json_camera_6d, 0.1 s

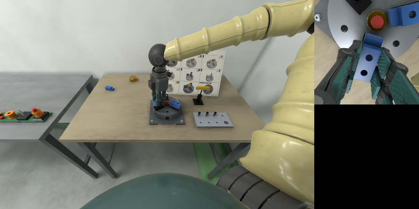R 8 -23 605, 0 72 69, 49 60 -63, 24. Base. Head -21 44. Camera 522, 0 -72 -69
{"arm": {"position": [0.008, -0.023, 0.605], "rotation": [0.872, -0.336, 0.357, 0.490, 0.604, -0.629], "gripper": 0.024}, "base": [0.000, 0.000, 0.000], "head": [-0.363, 0.765]}

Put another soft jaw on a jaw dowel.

{"arm": {"position": [0.008, -0.020, 0.606], "rotation": [0.872, -0.336, 0.357, 0.490, 0.604, -0.628], "gripper": 0.000}, "base": [0.000, 0.000, 0.000], "head": [-0.361, 0.765]}
